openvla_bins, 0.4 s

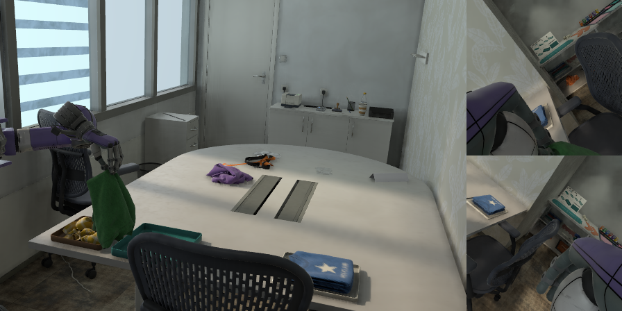R -603 -2 1159, 8 97 23, 98 -4 -18, 27, tips 15 26 124, 21 68 125, 4 67 125, -13 69 122. L -379 46 1455, 24 96 16, -92 17 35, 0, tips 16 -35 125, 20 -50 126, 8 -49 126, -13 -47 122. Base. Camera 782, 6 -96 -26

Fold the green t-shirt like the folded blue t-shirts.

128 128 128 128 128 128 71 128 128 128 128 128 128 128 128 128 128 128 128 128 128 128 128 128 128 0 128 128 128 128 128 128 128 128 128 128 128 128 178 86 128
